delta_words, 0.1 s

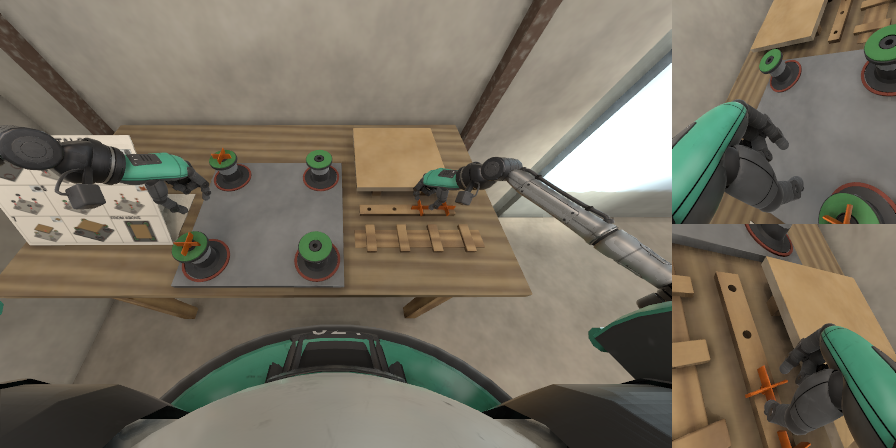R 268 540 413, 0 100 0, -71 0 71, 20, tips 15 22 124, 15 72 125, 6 43 74, -10 40 66, -21 39 59. L -304 382 291, 0 100 0, -70 0 -71, 21, tips 15 -22 124, 15 -72 125, 6 -43 74, -10 -40 66, -21 -39 60. Base. Head 0 55. Camera 577, 0 85 53, 100 0 0

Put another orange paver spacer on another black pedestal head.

R left 1 down 4 away 1 open 1t500500500i500500500m499500500r500500499l500500500 L right 0 open 1t500500500i500500501m500500500r500500500l500500500 B500500500
